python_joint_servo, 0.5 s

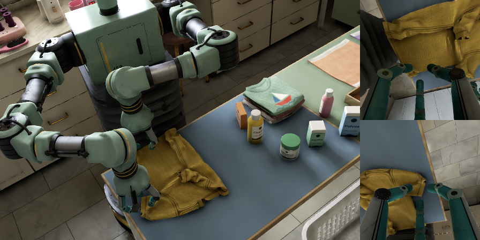R joints 93 31 -89 85 -121 110 -30, 556 -157 889, -2 5 -100, -66 -75 -3, 35, tips 0 -26 146, 22 13 146, -22 13 147. L joints 99 2 -89 102 -118 112 85, 386 -71 918, 0 5 -100, 94 35 2, 36, tips 0 26 147, 22 -13 146, -23 -13 147. Torso joints 277. Base. Camera 1124 -199 1704, -68 23 -70, 43 89 -12
right.servo_j([1.615, 0.536, -1.555, 1.488, -2.118, 1.919, -0.519])
right.gripper.move(0.035)
right.move_thumb(0.000, -0.026, 0.146)
right.move_index(0.022, 0.013, 0.146)
right.move_middle(-0.022, 0.013, 0.147)
left.servo_j([1.722, 0.032, -1.561, 1.786, -2.051, 1.949, 1.478])
left.gripper.move(0.036)
left.move_thumb(0.000, 0.026, 0.147)
left.move_index(0.022, -0.013, 0.146)
left.move_middle(-0.023, -0.013, 0.147)
torso.move(0.277)
base.move(0.000, 0.000, 0.000)

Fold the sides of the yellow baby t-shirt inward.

right.servo_j([1.542, 0.532, -1.526, 1.487, -2.169, 1.901, -0.511])
right.gripper.move(0.036)
left.servo_j([1.637, -0.068, -1.588, 1.667, -2.131, 1.948, 1.738])
left.gripper.move(0.037)
left.move_index(0.022, -0.013, 0.147)
left.move_middle(-0.023, -0.014, 0.147)
torso.move(0.278)
